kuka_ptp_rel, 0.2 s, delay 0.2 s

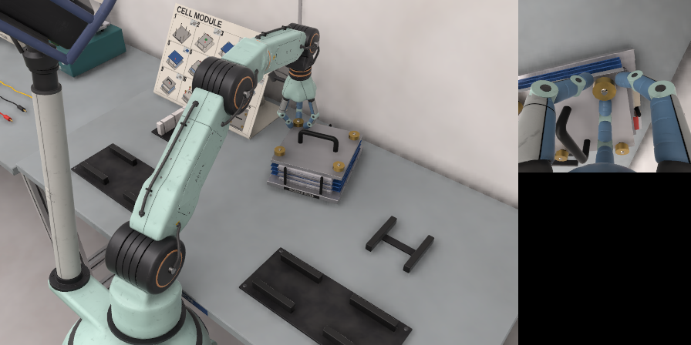R joints -10 35 60 -2 75 36, 591 98 93, 0 0 -100, 89 -45 0, 33, tips 0 -24 147, 21 11 147, -21 13 146. Torso joints 169. Base. Camera -404 -634 991, 56 50 -66, 65 -76 -2

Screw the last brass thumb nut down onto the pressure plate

PTP_REL {A1 0.00, A2 -0.01, A3 0.02, A4 -0.01, A5 -0.01, A6 -2.99}
GRIP(41.4)
